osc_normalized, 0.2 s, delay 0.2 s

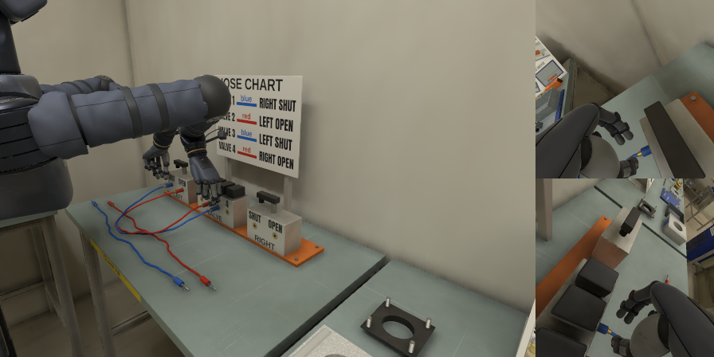R 484 -9 104, 0 18 -98, 6 -98 -18, 23, tips 15 28 124, 24 66 125, 7 65 125, -10 40 65, -21 40 59. L 430 302 105, 4 -7 -100, 28 -96 8, 23, tips 15 -27 124, 24 -65 125, 6 -66 125, -10 -40 66, -21 -40 59. Base. Camera 126 -841 465, 54 78 -31, 82 -57 1

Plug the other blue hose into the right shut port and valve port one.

[-0.121, -0.118, 0.045, -0.035, 0.002, -0.203, 0.55, 0.000, 0.000, 0.000, 0.000, 0.000, 0.000, 0.000, 0.000, 0.000, 0.000, 0.000, 0.000, 0.000, 0.000, 0.000, -0.148, 0.044, 0.045, 0.018, 0.016, 0.196, 0.53, 0.000, 0.000, 0.000, 0.000, 0.000, 0.000, 0.000, 0.000, 0.000, 0.000, 0.000, 0.000, 0.000, 0.000, 0.000, 0.000, 0.000, 0.000]
